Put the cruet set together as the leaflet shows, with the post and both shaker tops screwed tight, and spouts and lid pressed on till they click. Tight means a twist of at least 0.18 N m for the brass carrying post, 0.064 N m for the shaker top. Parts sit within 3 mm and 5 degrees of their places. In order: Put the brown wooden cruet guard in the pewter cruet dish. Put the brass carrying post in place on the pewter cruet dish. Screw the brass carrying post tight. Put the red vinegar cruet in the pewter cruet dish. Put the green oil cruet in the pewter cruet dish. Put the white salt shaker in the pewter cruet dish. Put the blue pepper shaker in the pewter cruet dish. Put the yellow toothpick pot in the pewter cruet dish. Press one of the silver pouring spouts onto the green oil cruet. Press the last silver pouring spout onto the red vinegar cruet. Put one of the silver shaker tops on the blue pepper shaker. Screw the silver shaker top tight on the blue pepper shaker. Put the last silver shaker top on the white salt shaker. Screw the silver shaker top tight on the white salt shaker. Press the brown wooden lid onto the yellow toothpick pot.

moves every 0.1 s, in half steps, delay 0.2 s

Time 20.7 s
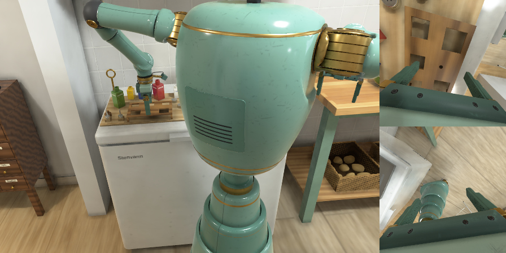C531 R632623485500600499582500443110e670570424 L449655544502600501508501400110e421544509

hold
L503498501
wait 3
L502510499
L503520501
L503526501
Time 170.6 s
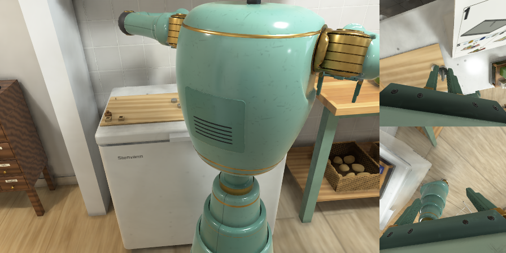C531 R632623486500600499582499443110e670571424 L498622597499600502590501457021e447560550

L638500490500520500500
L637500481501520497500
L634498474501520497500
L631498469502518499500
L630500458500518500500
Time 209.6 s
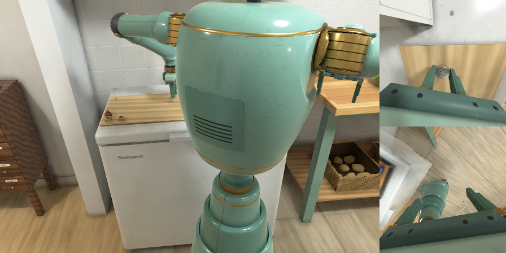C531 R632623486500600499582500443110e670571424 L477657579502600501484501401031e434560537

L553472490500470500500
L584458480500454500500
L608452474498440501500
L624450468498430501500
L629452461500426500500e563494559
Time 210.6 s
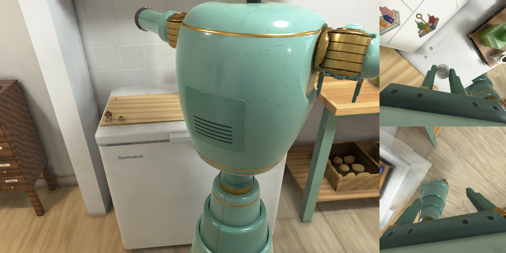C531 R632623485500600499582499443110e670571424 L526638564500600503573502432031e455559555

L605504437499426498500
L592514439499432498500
L574526447499444498500
L554536460499456498500
L530536475501472497500
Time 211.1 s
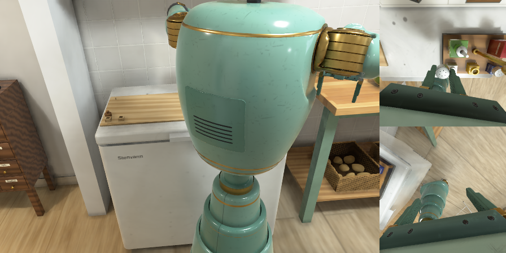C531 R632623485500600499582499443110e670571424 L554638547498600502600502492031e488557566

L513532486501486497500
L504522495
L502510499
L500502500
hold
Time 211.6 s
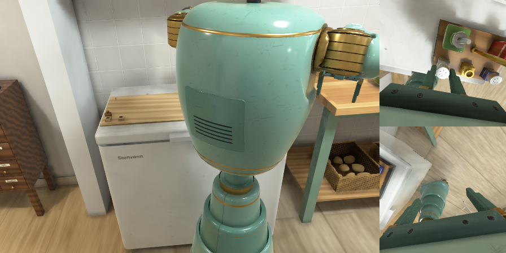C531 R632623486500600499582500443110e670571424 L560646542498600502600501510031e499562566

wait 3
L497500499
hold
hold
L500500500
hold
hold
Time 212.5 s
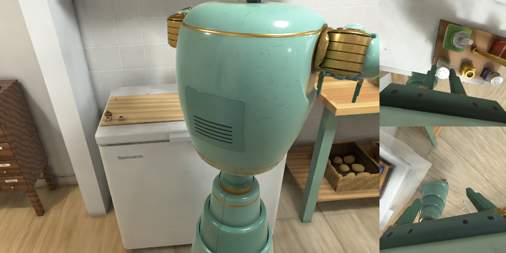C531 R632623485500600499582500443110e670571424 L560646543499600502600501510031e499563566

L502502499
L503506496497502499500
hold
L500502500
L500500500
hold
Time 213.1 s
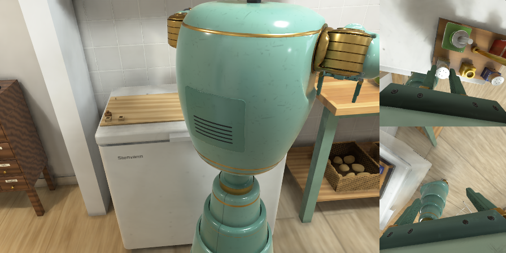C531 R632623485500600499582500443110e670571424 L561647542499600501600501509031e499563566

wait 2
L499500498
L499502498500502500500
L500504500
L500506500
L500506500
L500504500
L500502500
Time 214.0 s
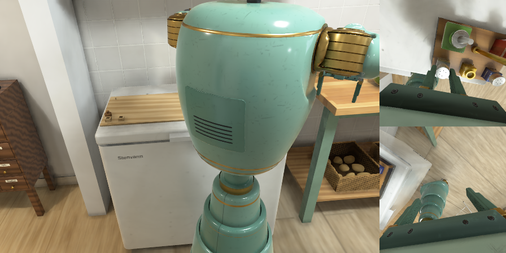C531 R632623485500600499582500443110e670571424 L561648542499600501600501508031e499564566

hold
hold
L499502498
L499504498
hold
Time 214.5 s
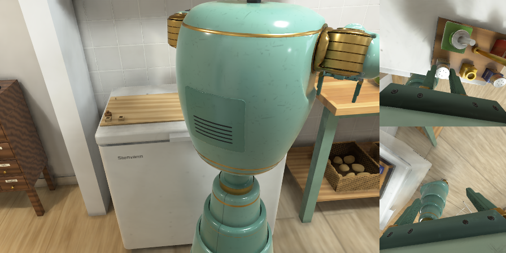C531 R632623485500600499582500443110e670571424 L561649542499600501600501508031e499565566

L500500500500504500500
L500500500500520500500
L497500499500542500500
L497500499500570500500
L499500498500594500500e500500500
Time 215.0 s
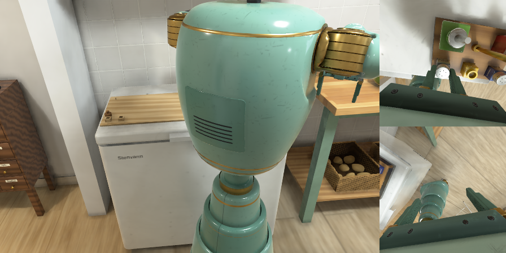C531 R632623485500600499582500443110e670571424 L561650542499600501600501497031e500565565

L499500498500606500500
L499500498500610500500
L500500500500610500500
L500500500500608500500
L500500500500610500500
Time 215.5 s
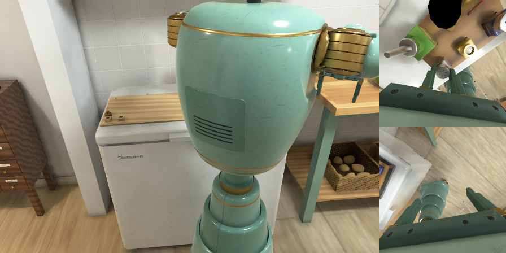C531 R632623485500600499582500443110e670571424 L561650542500600502557501418031e499566565

L500500500500610500500
L500500500500610500500
L500500500500610500500
L500500500502610499500
L500500500502610499500
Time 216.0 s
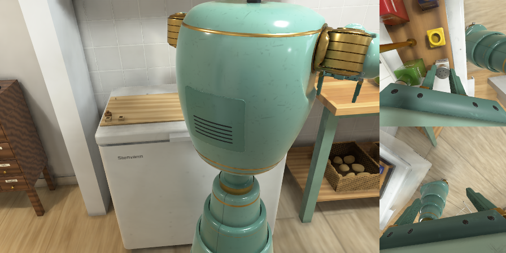C531 R632623485500600499582500443110e670571424 L562650542502600500458501409031e498568565

L500500500503610501500
L500500500500608500500
L500500500500610500500
L500500500502606499500
L500500500502582499500
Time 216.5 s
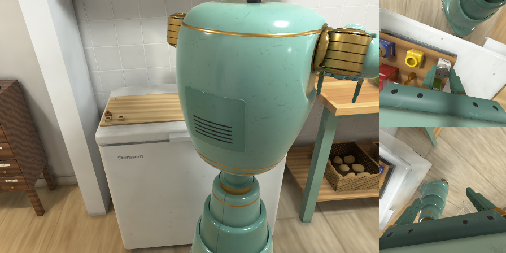C531 R632623485500600499582500443110e670571424 L562650542501600498400501490031e497570565

L500500500500554500500
L500500500500528500500
hold
hold
L500500500500502500515
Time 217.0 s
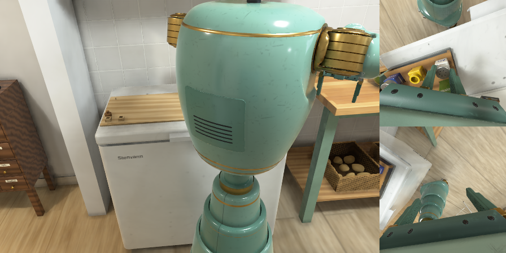C531 R632623485500600499582500443110e670571424 L561650541500600498411501545031e497572565

hold
hold
hold
L499498498500496500500
L499498498500474500500
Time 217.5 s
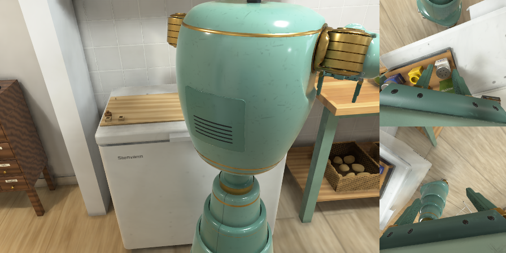C531 R632623485500600499582500443110e670571424 L561650541500600498411501546046e497572565

L500500500500446500500
L500500500500418500500
L500498500500400500500e504488503
L500498500500392500500
L499500498500388500500
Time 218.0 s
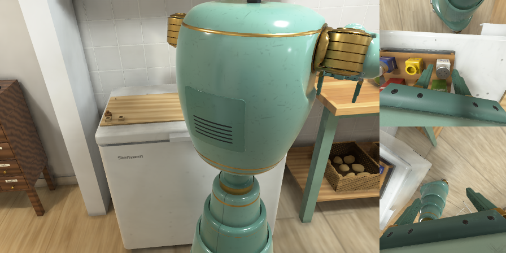C531 R632623485500600499582500443110e670571424 L562650542501600498400501500046e497571565

L499500498500390500500
L500498500500390500500
L500498500500390500500
L497498499500392500500
L499498498500392500500
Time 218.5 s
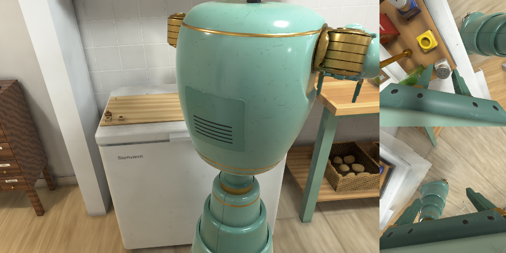C531 R632623485500600499582500443110e670571424 L562650542502600501460501408046e498569565

L500500500500390500500
L500500500500390500500
L500498500500390500500
L499498498500390500500
L499500498500390500500
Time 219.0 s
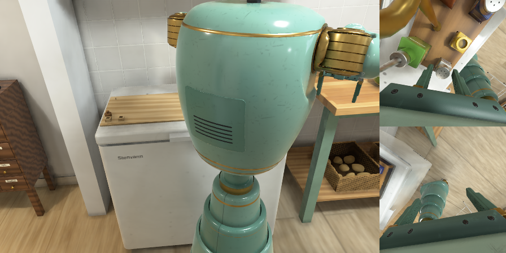C531 R632623485500600499582500443110e670571424 L561650543501600502550501413046e499567565

L499500498500390500500e505488502
L500498500500390500500
L500498500499390498500
L499500498499396498500
L499500498500426500500
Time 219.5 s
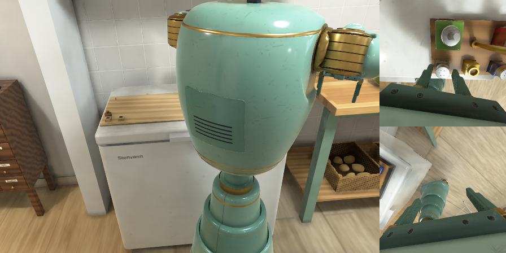C531 R632623485500600499582500443110e670571424 L561650542499600501600501500046e500565566

L500500500500458500500
L500500500500472500500
L502500495500476500500e516478500
L502500495500478500460e559414496
L498498501500486500460e555412493
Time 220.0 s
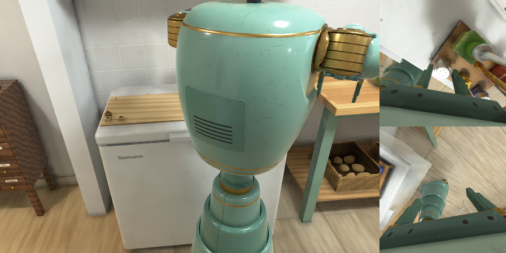C531 R632623485500600499582500443110e670571424 L561650542498600500585501552046e500564566

L498496505500494500460
L496498502500500500490
L496498502500504500490
L500498500500524500490
L500498500500550500500e486518503
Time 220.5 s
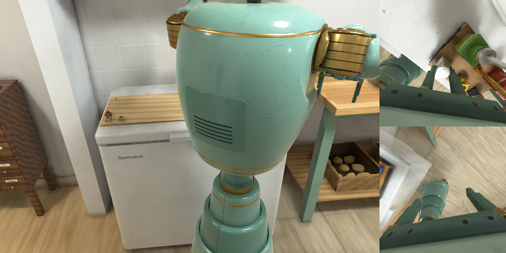C531 R632623486500600499582500443110e670571424 L561650542499600500581501559031e508551565

L500498500500578500500
L498500501500598500500
L500500500500608500500
L500500500502610499500
L500500500502610499500
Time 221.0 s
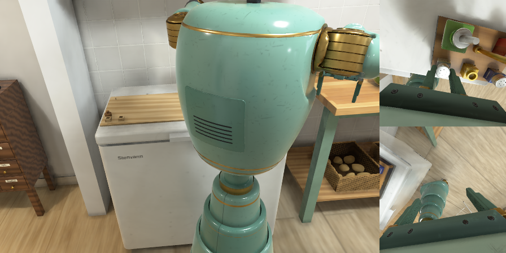C531 R632623485500600499582500443110e670571424 L561650542499600501599501486031e506555565

L501498502500612500500
L501498502500610500500
L503500501502610499500
L502500499502610499500
L500500500500610500500
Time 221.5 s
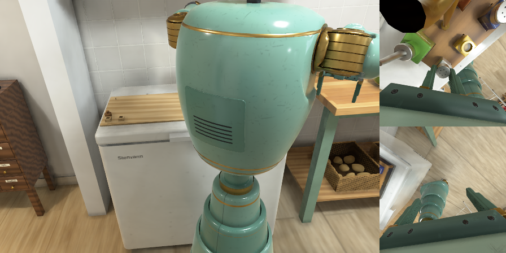C531 R632623485500600499582500443110e670571424 L561650542500600501547501412031e505557566

L502498499500610500500
L502498499500610500500
L500498500499610498500
L500498500499610498500
L501500497500610500500
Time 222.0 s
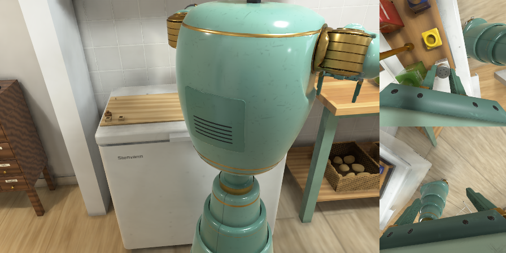C531 R632623485500600499582500443110e670571424 L562650542501600500447501415031e504559566

L501500497500610500500
L502498499500610500500
L500500500499608498500e496502500
L500500500499592498500
L500500500502570499500
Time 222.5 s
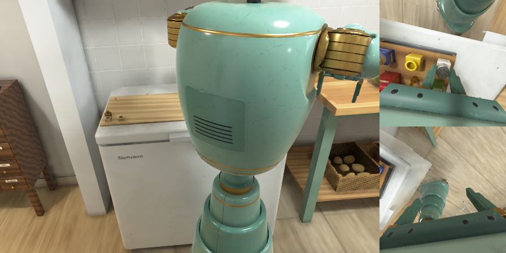C531 R632623485500600499582500443110e670571424 L562650542500600499400500503031e502562566

L500500500502540499500
hold
hold
L500498500500500500515
hold
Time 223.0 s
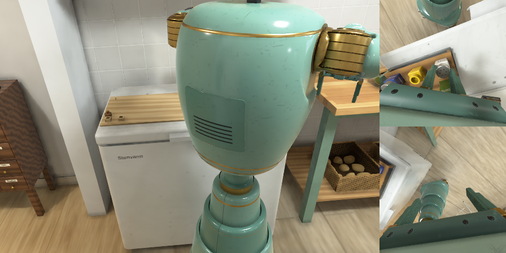C531 R632623485500600499582500443110e670571424 L561651541500600499411501546031e502563566

hold
hold
L499500498500498500500
L499500498500484500500
L499500498500466500500
L500498500500438500500
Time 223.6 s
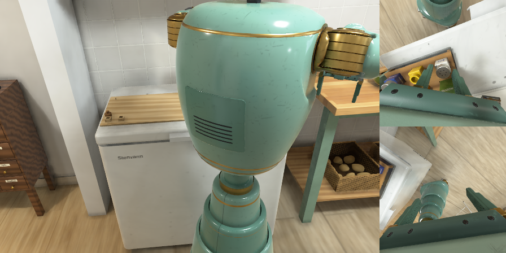C531 R632623485500600499582500443110e670571424 L562650542500600499411501545046e502562566

L500498500500410500500
L497500499500396500500
L497500499500390500500
L500498500500390500500
L500498500500392500500
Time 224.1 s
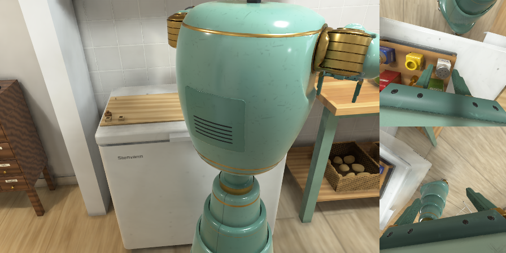C531 R632623485500600499582500443110e670571424 L562650542501600499402501481046e502562566

L499500498500392500500
L499500498500396500500
L499500498500420500500
L500498500500448500460
L500498500500472500460
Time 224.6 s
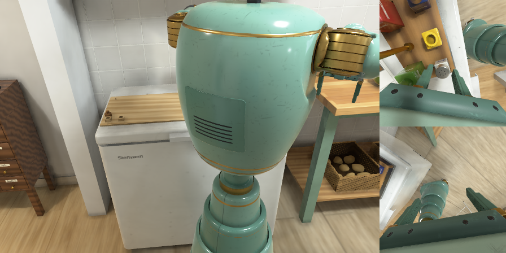C531 R632623485500600499582500443110e670571424 L562650542502600501465501406046e503560566

L500500500500490500462
hold
L499500498500502500500
L499500498500512500500e504494500
L500500500500524500500
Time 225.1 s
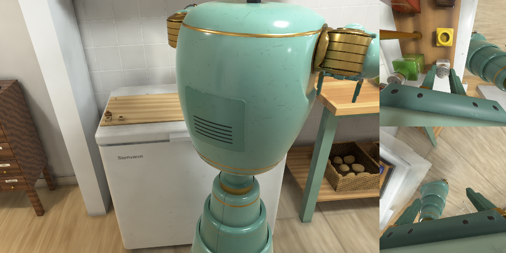C531 R632623485500600499582500443110e670571424 L561650542501600501490501400031e503560566

L500500500500544500500
L500500500500566500500
L500500500500582500500
L500500500500596500500
L500500500500602500500
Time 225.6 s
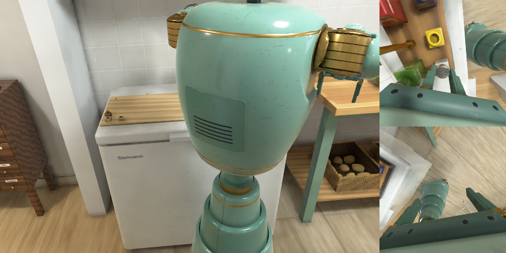C531 R632623485500600499582500443110e670571424 L562650542501600500458501409031e504560566

L500500500502602499500
L502500499502602499500
L502500499500600500500
L502500499499592498500
L502500499499580498500
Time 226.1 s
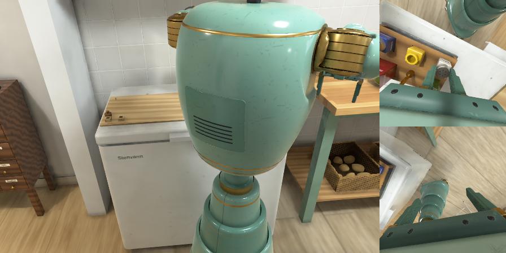C531 R632623485500600499582500443110e670571424 L562650542501600499402501480031e502562566

L502500499499558498500
L502500499500538500500
L500500500502520499500
hold
L502500499500502500500
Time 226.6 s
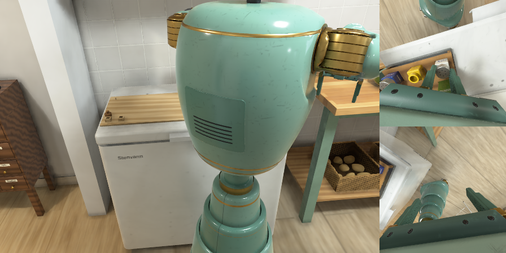C531 R632623485500600499582500443110e670571424 L561651541500600498409501542032e501563566

hold
hold
L502500499499502498515
L500500500499502498513
hold
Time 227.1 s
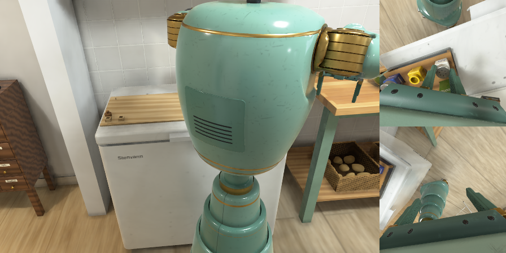C531 R632623485500600499582500443110e670571424 L561651541500600499411501545031e501563566

hold
L499498498
hold
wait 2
L500486500
L496472502500498500500e496474502
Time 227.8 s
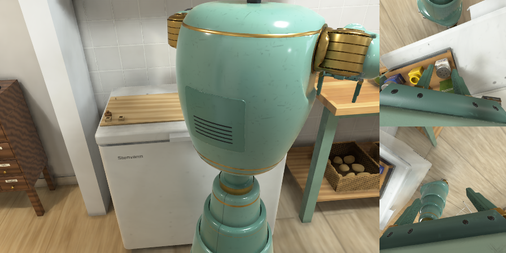C531 R632623485500600499582500443110e670571424 L561650541501600498411501546044e501563566

L486454512500494500500
L474446523500490500500
L452460542500484500500
L432482555500478500500
L414496559499476503500
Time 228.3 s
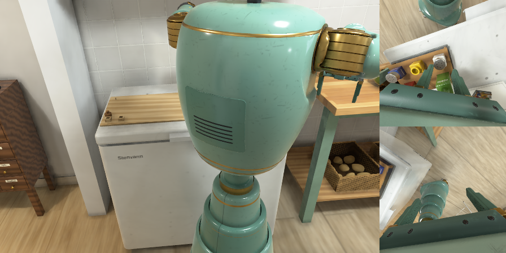C531 R632623485500600499582500443110e670571424 L559642544501600499409502542044e496557566

L402498559499476503500
L392498553500474500500
L386500545500474500500
L380500539501474502500
L374498535501474502500
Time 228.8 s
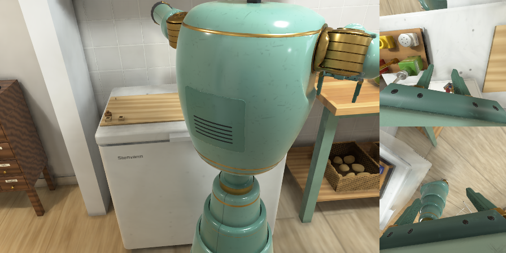C531 R632623486500600499582500443110e670571424 L535639560501600498402502520044e468555561

L369498531501474502500
L364500525501474502500
L357502517501474502500
L354502512499474503500e423522394
L353498506499474503500
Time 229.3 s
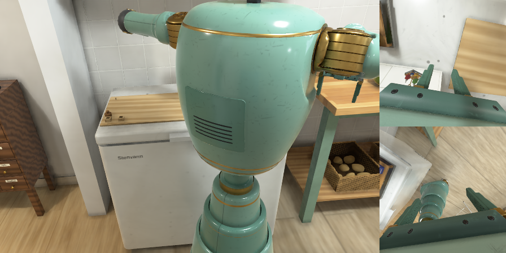C531 R632623485500600499582500443110e670571424 L500639569502600499400502496044e438559541

L351496498500474500500
L349502490501474502500e461518396
L349510485499474503500e473520406
L352516477499474503500
L354522469501474502500
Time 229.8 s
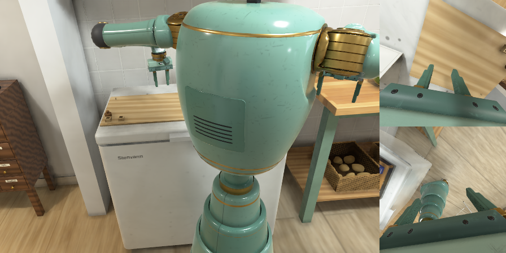C531 R632623485500600499582500443110e670571424 L456639569502600499405502469044e420566506

L359528462501474502500e494518433
L365532454501474502500e498524442
L372536446501474502500e501522447
L383536442499476503500e504524457
L408532447499482503500
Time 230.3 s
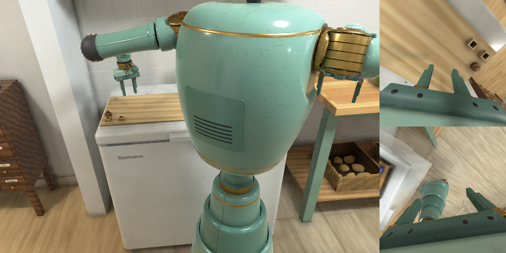C531 R632623485500600499582500443110e670571424 L422646560503600499414502449044e418570491

L434528456501486502500
L461520473501490502500
L480512488
L491506496
L497504499
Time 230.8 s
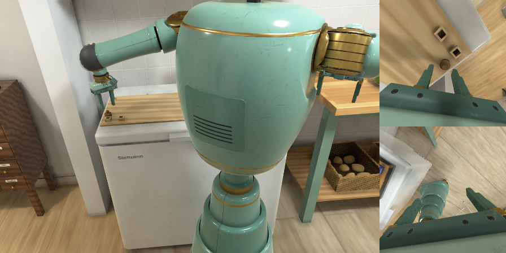C531 R632623485500600499582500443110e670571424 L400654547503600500424502435044e419575483

hold
hold
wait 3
L501498502
hold
hold
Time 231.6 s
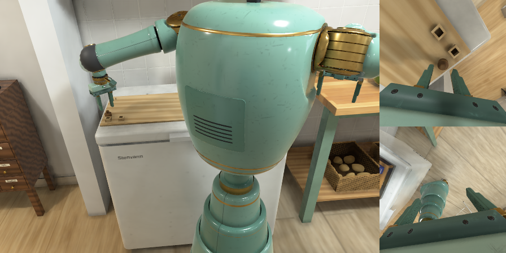C531 R632623485500600499582500443110e670571424 L399655547502600500424501435044e419575483

hold
L502512499
L501528497
L500540500
L498544501
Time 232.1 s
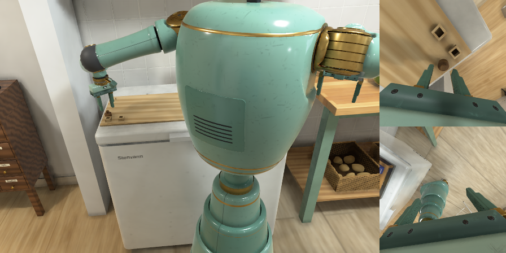C531 R632623485500600499582500443110e670571424 L399657547502600500424501435044e419575483

L500532500
L500516500
L499506498
hold
hold
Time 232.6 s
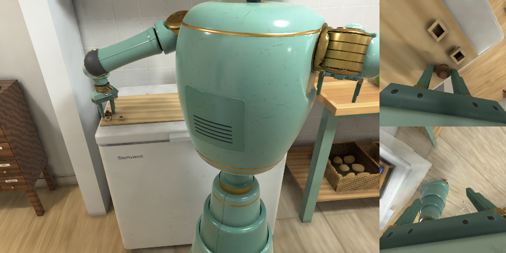C531 R632623485500600499582500443110e670571424 L399665547502600499424501435044e420580485

L500498500500500500460
L500498500500500500460
L500500500500500500460
Le503508496
L500498500
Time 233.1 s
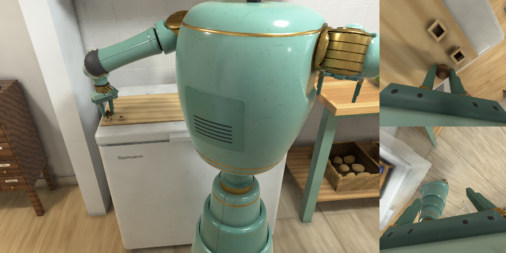C531 R632623485500600499582500443110e670571424 L399665547502600500424501435031e421580485

L502492499
L499484498
L497472499
L497462499
L500468500
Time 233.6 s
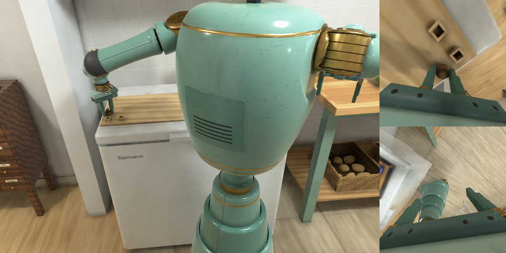C531 R632623485500600499582500443110e670571424 L399663547502600500424501435031e420580485

L500480500
L501490502
hold
hold
hold
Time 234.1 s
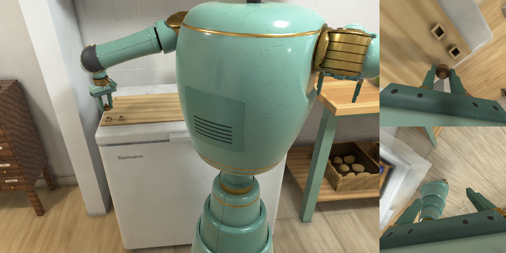C531 R632623485500600499582500443110e670571424 L399657547502600499424501435031e419576483

L506494506
L514484518
L537466544
L560452570e495476546
L579444589500502500500e497472563
L593438598e501470579
